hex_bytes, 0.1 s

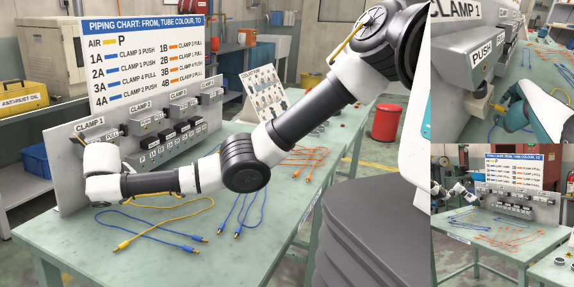R -284 473 797, -43 87 25, 52 0 86, 14, tips 15 26 124, 15 67 126, 7 43 74, -10 41 66, -21 39 59. Base. Camera 528, 0 38 92, 100 -1 0

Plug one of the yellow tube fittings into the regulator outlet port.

800800800800800800DD280080E7FF7FF7D47FB800800800800800800800800800800800800
